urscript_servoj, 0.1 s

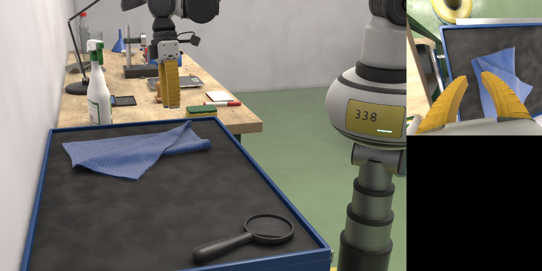R joints 55 49 136 14 94 -15, 426 -462 68, 16 20 -97, 62 74 25, 35. Torso joints 287. Camera 1374 212 421, -80 -49 -35, -52 86 0
servoj([0.9668, 0.8618, 2.3777, 0.2485, 1.6384, -0.2558])
rq_move(175)
set_torso([0.287])

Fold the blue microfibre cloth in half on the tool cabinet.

servoj([0.9613, 0.8504, 2.3582, 0.2490, 1.6352, -0.2502])
rq_move(176)
